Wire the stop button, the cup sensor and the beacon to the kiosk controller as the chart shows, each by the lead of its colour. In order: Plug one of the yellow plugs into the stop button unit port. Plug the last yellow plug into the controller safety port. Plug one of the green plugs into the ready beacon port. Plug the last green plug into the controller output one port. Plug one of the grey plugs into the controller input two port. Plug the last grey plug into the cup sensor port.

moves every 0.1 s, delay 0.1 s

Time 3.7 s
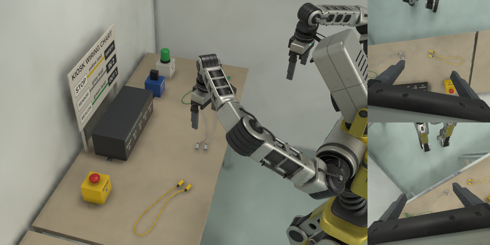C542 R602707547500600500441500420110e667671573 L518730508500600500441500420110e540687441

B555497451
L500500502 B560497445
B563497442
B564497442
R501500500 B561497445
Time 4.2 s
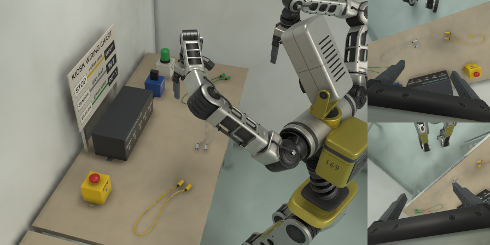C542 R594707574500600500427500432110e663671586 L505730551500600500427500432110e514687480

B555497450
B546498458
B535499468
B523499479
R500499498 B510500491
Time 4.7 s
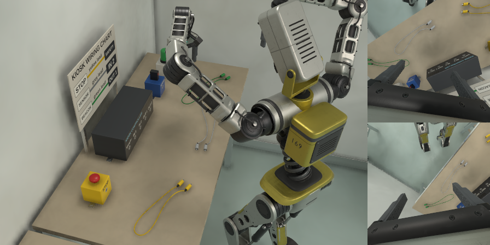C542 R592708600500600500416500445110e661671600 L499730592500600500416500445110e496687521

L500499497 B502500503
L500499497 B501500516
R499500499 B504500528
L499501501 B507500539
B509501550
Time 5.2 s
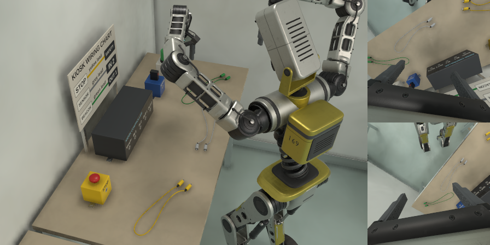C542 R588707601500600500418500443110e657671604 L496730591500600500418500443110e494687520

R499500499 L499500499 B511501559
B512501566
L499500499 B513500572
B513500577
B513501579
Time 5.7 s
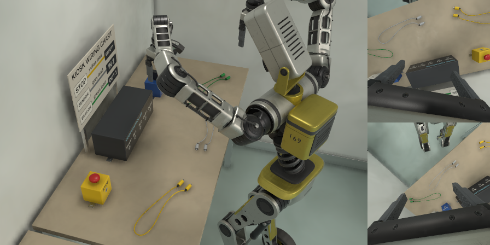C542 R565708600500600500432500426110e633671618 L478730569500600500432500426110e493687500

B513501578
B513501576
B512501573
B511501568
B510501560
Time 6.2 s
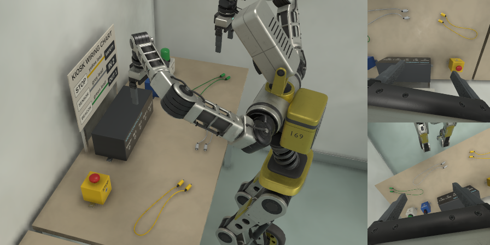C542 R539708591500600500456500410110e598671627 L464730537500600500456500410110e498687474

B509500551
L500500501 B507500541
B505500530
B503500518
L500500501
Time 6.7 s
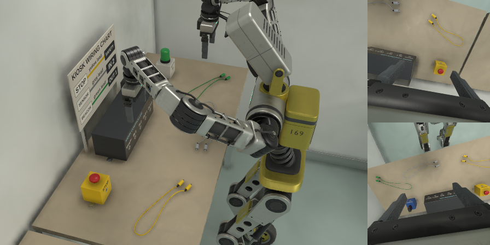C542 R524708581500600500473500404110e576671628 L460730515500600500473500404110e504687459

R501500501 L500500502
hold
hold
hold
L506513498499495497500
